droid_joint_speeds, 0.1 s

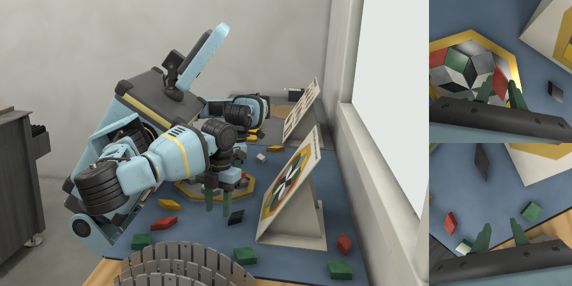R joints 149 81 -97 130 -75 102 -20, 365 -368 957, 0 0 -100, 94 -34 0, 41. L joints 126 5 -81 108 96 -98 -60, 370 -50 927, 0 1 -100, 29 -96 0, 33. Torso joints 330. Base. Camera 534 -1294 1464, -18 93 -32, 98 19 1

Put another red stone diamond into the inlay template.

[0.00, 0.00, 0.00, 0.00, 0.00, 0.00, 0.00, 0.62, -0.02, -0.47, 0.00, -0.19, -0.08, 0.08, -0.37, 0.78, 0.001, 0.000, 0.000, 0.00]
